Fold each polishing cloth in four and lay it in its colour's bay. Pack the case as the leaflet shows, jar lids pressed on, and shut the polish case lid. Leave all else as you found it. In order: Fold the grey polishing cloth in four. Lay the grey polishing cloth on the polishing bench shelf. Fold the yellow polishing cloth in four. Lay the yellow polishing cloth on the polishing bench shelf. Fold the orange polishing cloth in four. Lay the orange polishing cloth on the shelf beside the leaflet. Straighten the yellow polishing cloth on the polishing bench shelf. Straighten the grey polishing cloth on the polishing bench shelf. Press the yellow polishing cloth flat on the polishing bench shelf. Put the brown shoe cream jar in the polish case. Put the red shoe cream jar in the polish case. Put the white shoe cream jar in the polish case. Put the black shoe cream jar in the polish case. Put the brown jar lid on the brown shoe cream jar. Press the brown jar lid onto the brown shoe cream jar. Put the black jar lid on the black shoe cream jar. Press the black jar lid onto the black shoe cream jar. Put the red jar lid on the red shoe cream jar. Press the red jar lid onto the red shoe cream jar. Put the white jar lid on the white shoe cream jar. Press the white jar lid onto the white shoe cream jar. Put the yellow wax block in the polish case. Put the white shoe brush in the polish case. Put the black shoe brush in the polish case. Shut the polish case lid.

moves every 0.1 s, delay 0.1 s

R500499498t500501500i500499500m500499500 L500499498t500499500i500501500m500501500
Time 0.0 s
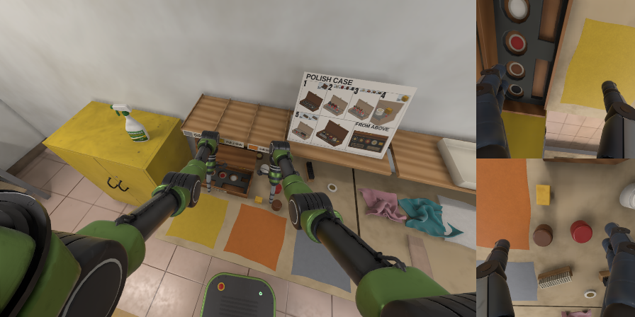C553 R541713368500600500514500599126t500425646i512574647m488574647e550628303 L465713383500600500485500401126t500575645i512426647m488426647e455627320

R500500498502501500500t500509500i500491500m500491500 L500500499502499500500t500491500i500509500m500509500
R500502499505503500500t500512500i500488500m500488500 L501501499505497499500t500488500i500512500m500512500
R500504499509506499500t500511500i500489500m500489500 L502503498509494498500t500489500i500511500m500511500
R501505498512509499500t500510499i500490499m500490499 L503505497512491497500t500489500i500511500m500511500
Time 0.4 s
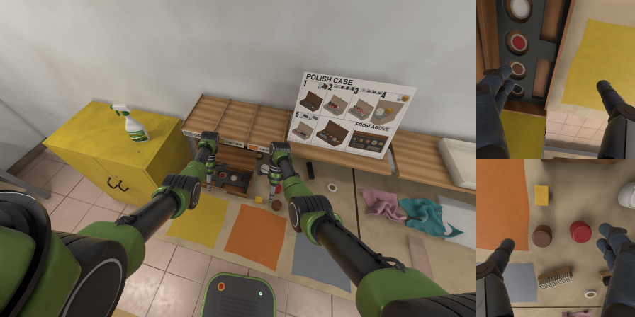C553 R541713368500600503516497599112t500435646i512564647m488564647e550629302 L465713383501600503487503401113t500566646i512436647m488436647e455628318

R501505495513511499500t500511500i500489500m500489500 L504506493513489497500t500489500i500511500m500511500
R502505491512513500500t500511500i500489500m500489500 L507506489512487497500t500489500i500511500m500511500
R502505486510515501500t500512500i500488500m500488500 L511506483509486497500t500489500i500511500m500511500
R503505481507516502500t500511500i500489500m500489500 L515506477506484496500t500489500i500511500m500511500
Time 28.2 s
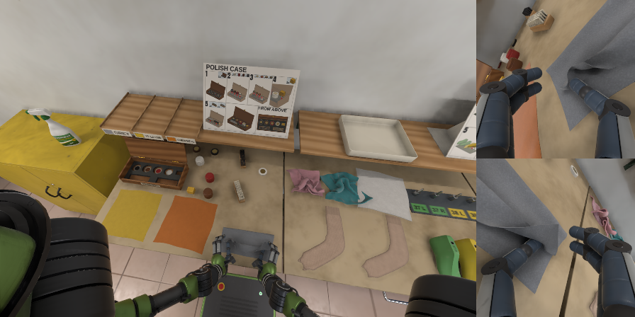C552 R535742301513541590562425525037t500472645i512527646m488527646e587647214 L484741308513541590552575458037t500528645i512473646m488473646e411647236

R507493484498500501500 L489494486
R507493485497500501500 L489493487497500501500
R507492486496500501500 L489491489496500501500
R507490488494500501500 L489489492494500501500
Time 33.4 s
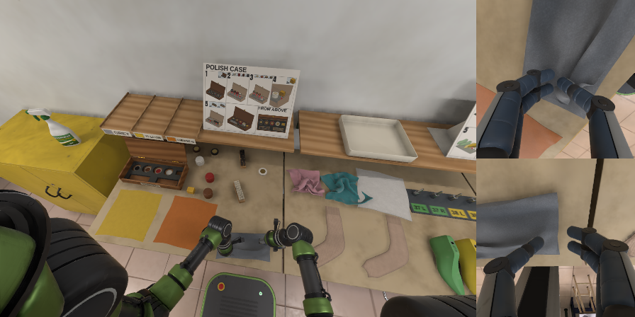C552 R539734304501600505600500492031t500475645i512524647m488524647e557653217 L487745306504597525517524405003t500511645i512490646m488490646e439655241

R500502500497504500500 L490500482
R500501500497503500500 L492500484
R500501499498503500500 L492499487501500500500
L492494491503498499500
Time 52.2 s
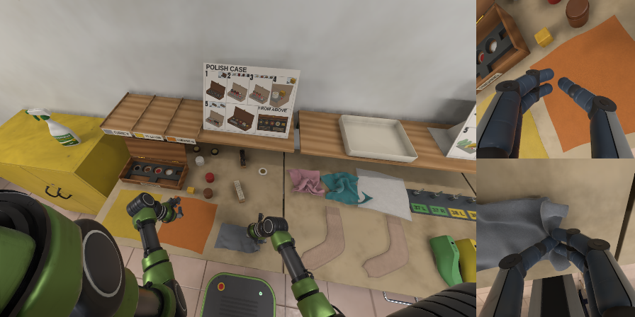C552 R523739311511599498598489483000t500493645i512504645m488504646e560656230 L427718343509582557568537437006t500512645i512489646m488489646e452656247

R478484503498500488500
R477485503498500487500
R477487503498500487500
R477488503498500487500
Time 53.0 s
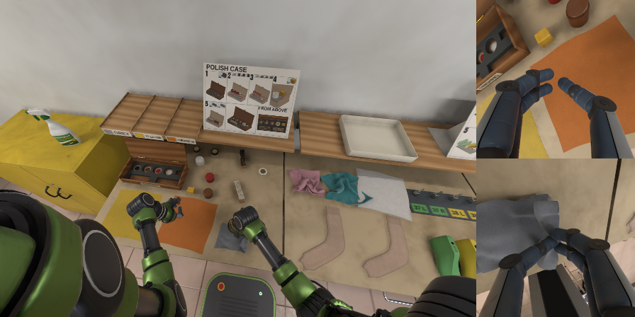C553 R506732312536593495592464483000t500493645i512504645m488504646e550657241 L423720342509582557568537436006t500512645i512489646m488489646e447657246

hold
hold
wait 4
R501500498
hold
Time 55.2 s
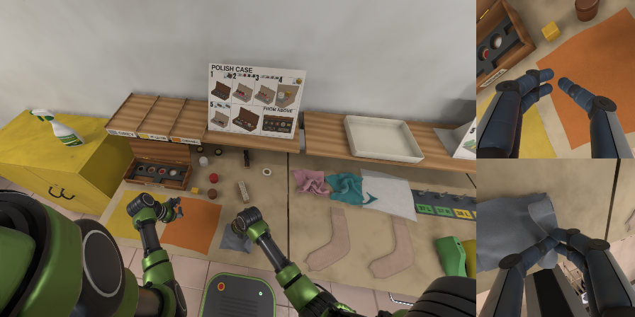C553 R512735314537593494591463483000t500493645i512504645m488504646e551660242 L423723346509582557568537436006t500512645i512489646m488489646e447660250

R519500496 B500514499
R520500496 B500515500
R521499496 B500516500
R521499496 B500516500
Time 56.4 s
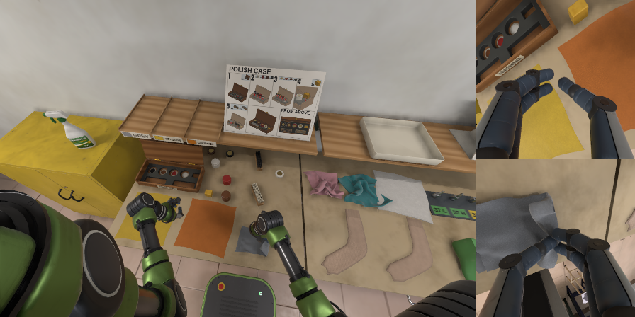C553 R537730306537593494591462483000t500493645i512504645m488504646e562655226 L429718340509582557568537436006t500512645i512489646m488489646e453655244

R518499497 B500513500
R517500497 B500511500
R516500496 B500510500
R514500496 B500509500
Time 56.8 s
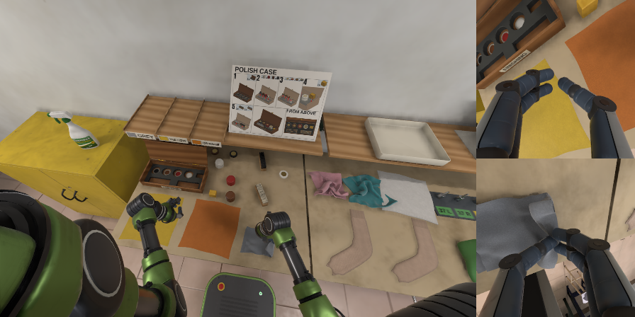C554 R542735303537593493591462480000t500493645i512504645m488504646e559660221 L429723340511582556566536434006t500512645i512489646m488489646e451660244

R512499497 B500508500
R510499498 B500507500
R508499498 B500506500
R506500498 B500504500
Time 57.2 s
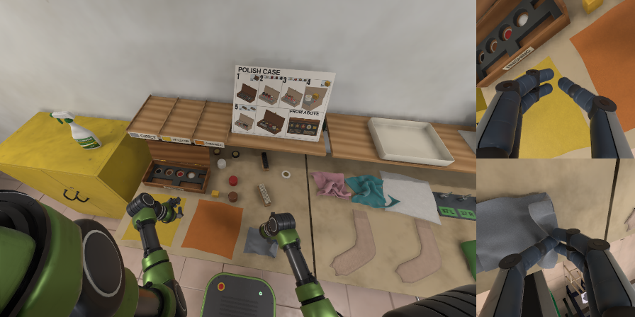C552 R542733304537593494591462483000t500493645i512504645m488504646e556658222 L424721340509582557568537436006t500512645i512489646m488489646e447658244

hold
R503500499
hold
hold
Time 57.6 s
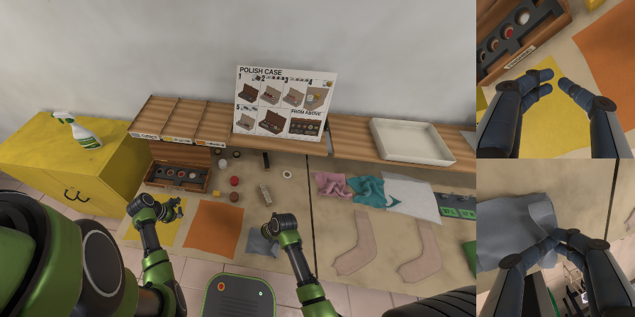C553 R545732307537593494591462483000t500493645i512504645m488504646e559656225 L426720343509582557568536436006t500512645i512489646m488489646e450657248

hold
hold
R497499499500500497500
R493499500500500495500
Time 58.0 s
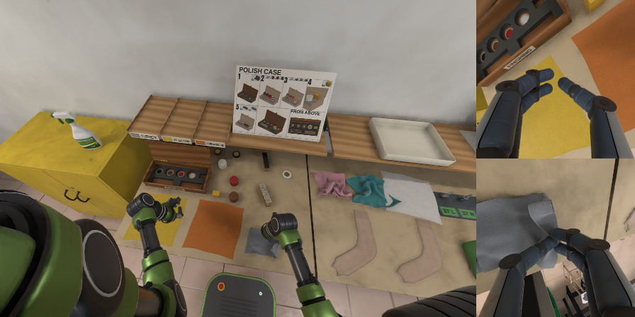C553 R545732307537593494591462483000t500493645i512504645m488504646e558656225 L425720343509582557568537436006t500512645i512489646m488489646e450657248

R490500501499500492500
R487500502499500490500
R486499502498500488500
R485499502498500487500
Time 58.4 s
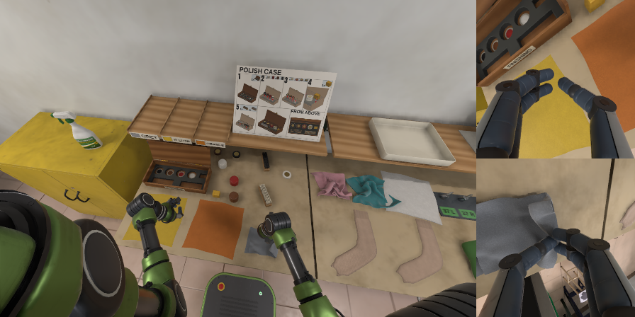C553 R543732308544589493588455483000t500493645i512504645m488504646e558657228 L425720343509582557568537436006t500512645i512489646m488489646e450657248

R484500502498500487500
R484501501498500487500
R484502502499500488500
R485503501499500488500
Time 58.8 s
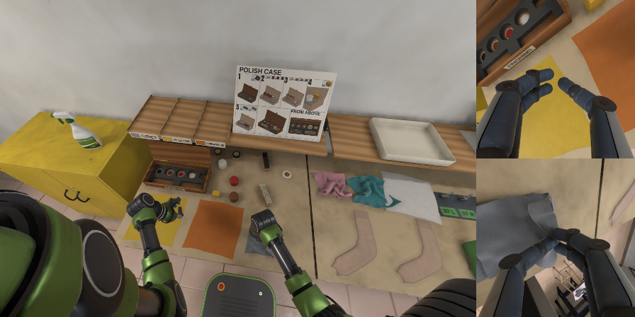C553 R538732309557582491580442485000t500493645i512504645m488504646e557657235 L425720343509582557568537436006t500512645i512489646m488489646e450657248

R485504501498500488500
R485506501498500487500
R486507501498500487500
R486508501498500487500
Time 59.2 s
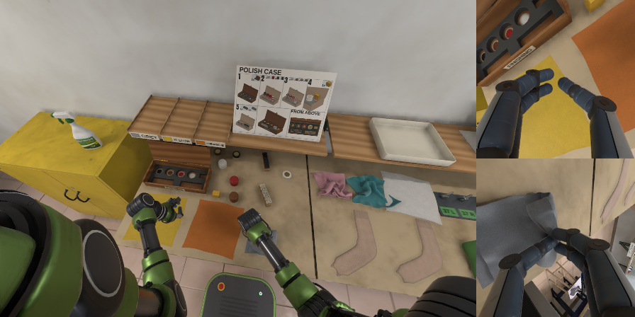C553 R533733309568573490571431486000t500493645i512504645m488504646e553657242 L425720343509582557568537436006t500512645i512489646m488489646e450657248

R485509501498500488500
R484511502499500488500
R483514502499500488500
R483516502499500488500
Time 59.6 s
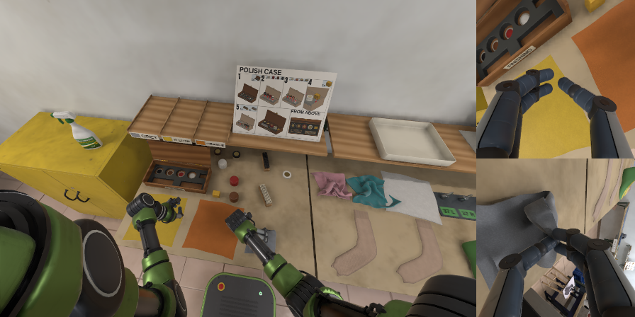C553 R529736310578562488561421488000t500493645i512504645m488504646e546656251 L425720343509582557568537436006t500512645i512489646m488489646e450657247

R486514501499500490500
R489511501499500493500
R494506500499500496500
hold
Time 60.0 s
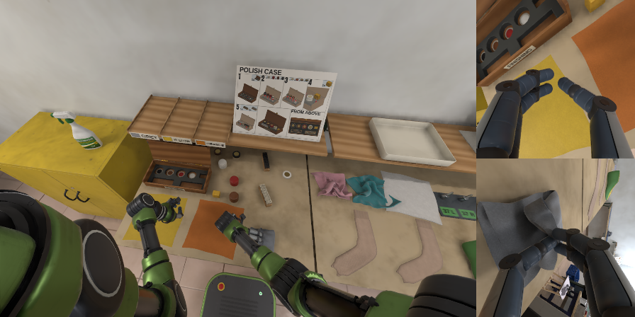C553 R524741311585551488550414489000t500493645i512504645m488504646e536653260 L425720343509582557568537436006t500512645i512489646m488489646e450657247

hold
hold
hold
hold
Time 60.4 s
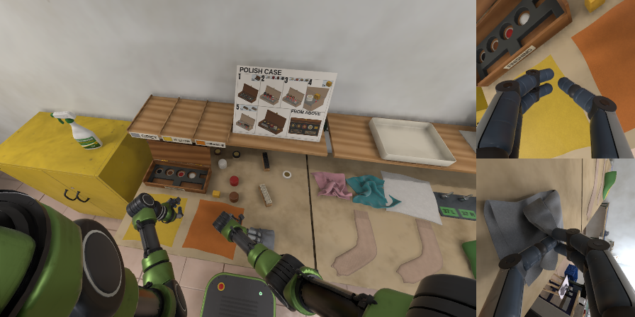C553 R523741311586550487549413489000t500493645i512504645m488504646e534652262 L426720343509582557568537436006t500512645i512489646m488489646e450657247

hold
Rt500524486i500484492m500481490
Rt500514491i500493495m500491494
Rt500495498i500510500m500509499
Rt500481501i500520502m500521501
Rt500478502i500523503m500523502
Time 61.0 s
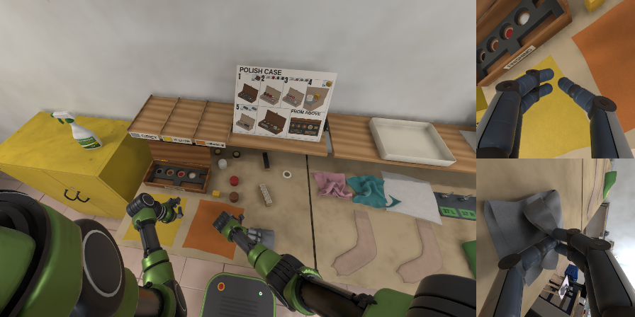C553 R523741311586550487549414489000t500492644i512505644m488505645e534652262 L425720343509582557568537436006t500512645i512489646m488489646e450657247

Rt500482502i500517502
Rt500493500i500508500m500508500
hold
hold
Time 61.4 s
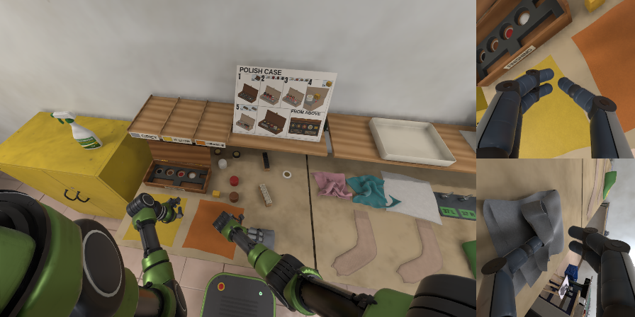C553 R523741311586550487549413489037t500472645i512526647m488526647e534652262 L425720343509582557568537436006t500512645i512489646m488489646e450657247

R498498499500500499500
R495496499500500498500
R491494500500500497500
R487493501
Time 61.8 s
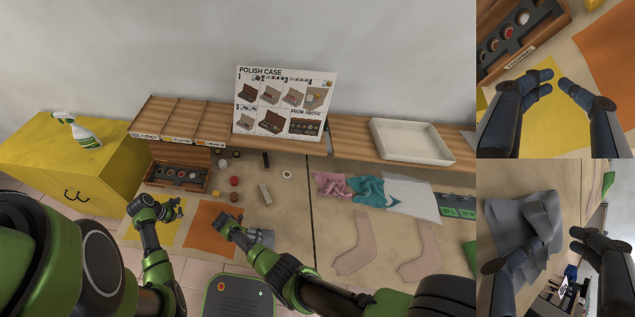C553 R523741311586549487548413490037t500472645i512527646m488527647e533651263 L425720343509582557568537436006t500512645i512489646m488489646e450657247

R485493501
R484493501500500501500
R484494501
R484495501500500502500
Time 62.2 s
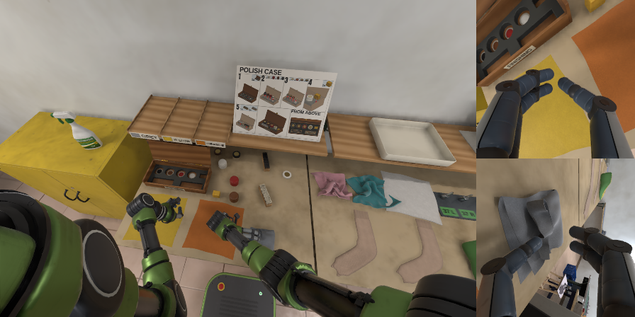C553 R518739311587548487547412490037t500472645i512527646m488527647e529650265 L426720343509582557568537436006t500512645i512489646m488489646e450657247

R487497501
R489496501501500502500
R492492501501500506500
R495486500501500510500
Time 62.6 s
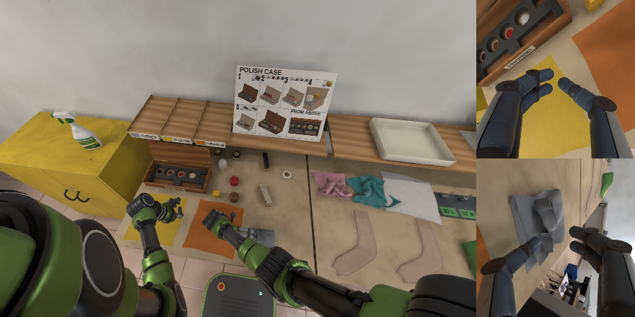C553 R513737312586550488549413489037t500472645i512527646m488527647e527648266 L425720343509582557568537436006t500512645i512489646m488489646e450657247

R500479500501499516500
R504474501502498520500
R511473501501497522500
R517473502500496522500
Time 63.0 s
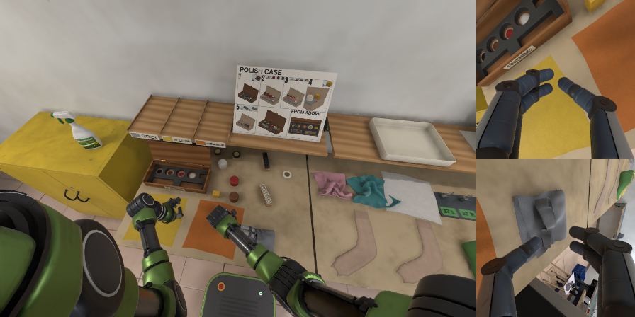C553 R512732313576564489564424489037t500472645i512527646m488527647e536653259 L426720343509582557568537436006t500512645i512489646m488489646e450657247

R524475502499494522500
R529477502498493523500
R533478503498492523500
R535479503499492522500
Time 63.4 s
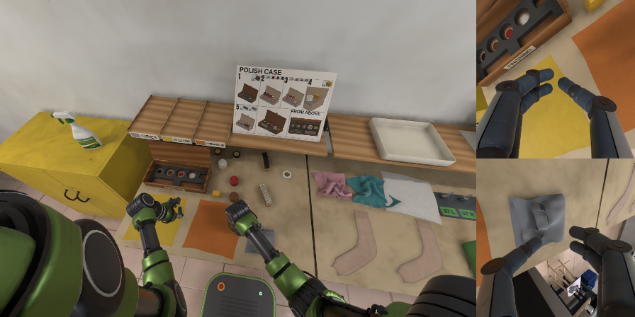C553 R519724314557582492581442494037t500472645i512527646m488527647e549657248 L425720343509582557568537436006t500512645i512489646m488489646e450657248

R538481503500491520500
R542484503501490519500
R548488504503488516500
R555492504505487514500
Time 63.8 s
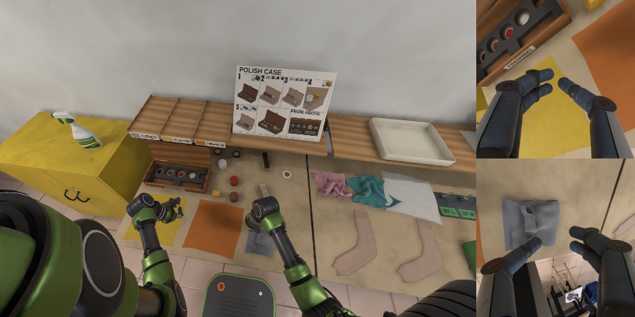C553 R531719315537593497593463504037t500472645i512527646m488527647e556657238 L425720343509582557568537436006t500512645i512489646m488489646e450657248

R561495504507486512500
R566496505508486511500
R568498506509486510500
R569499506509485509500
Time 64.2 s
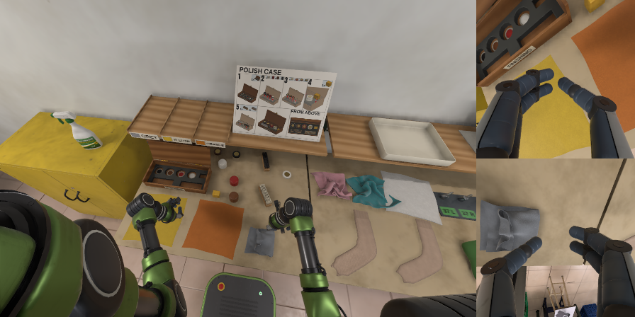C553 R550717318523597509596476516037t500472645i512527646m488527647e556657230 L425720343509582557568537436006t500512645i512489646m488489646e450657248

R570499505509485509500
R569499504509486509500
R559500503508488507500
R545500503506491505500
